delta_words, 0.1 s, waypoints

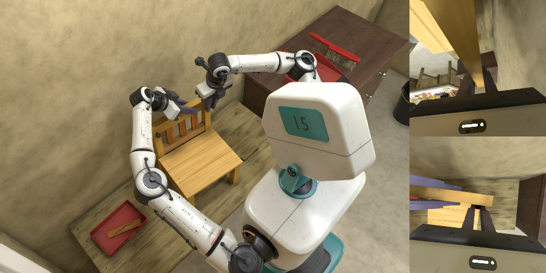R 8 977 814, -11 98 16, 82 0 57, 15. L -62 968 799, 57 71 42, -58 -2 82, 26. Base. Camera 1321, -1 82 57, 100 1 0

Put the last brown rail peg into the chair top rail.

R right 2 tipaway 1 cw 1 tipleft 1 close 15 L right 4 near 4 tipnear 1 cw 2 close 26 B500500500
